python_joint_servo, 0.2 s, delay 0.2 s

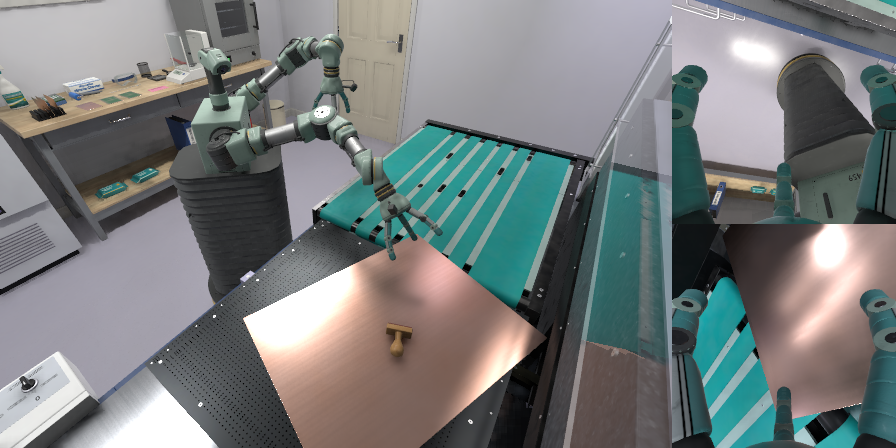R joints 106 -2 107 79 86 37 -56, 604 -637 87, 41 -63 -66, -57 39 -73, 142, tips 0 -82 147, 71 41 147, -71 41 147. L joints 125 8 -93 79 -98 122 -60, 453 -14 235, 0 0 -100, 0 -100 0, 142, tips 0 82 147, 71 -41 147, -71 -41 147. Torso joints 281. Camera 291 -1271 717, 10 76 -64, 99 -14 -1
right.servo_j([1.845, -0.031, 1.864, 1.385, 1.493, 0.650, -0.985])
right.gripper.move(0.142)
right.move_thumb(0.000, -0.082, 0.147)
right.move_index(0.071, 0.041, 0.147)
right.move_middle(-0.071, 0.041, 0.147)
left.servo_j([2.190, 0.142, -1.629, 1.373, -1.710, 2.128, -1.045])
left.gripper.move(0.142)
left.move_thumb(0.000, 0.082, 0.147)
left.move_index(0.071, -0.041, 0.147)
left.move_middle(-0.071, -0.041, 0.147)
torso.move(0.281)

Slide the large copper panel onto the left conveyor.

right.servo_j([1.651, 0.114, 1.657, 0.852, 1.155, 0.791, -0.343])
right.move_middle(-0.071, 0.041, 0.146)
left.servo_j([2.191, 0.143, -1.628, 1.375, -1.709, 2.129, -1.044])
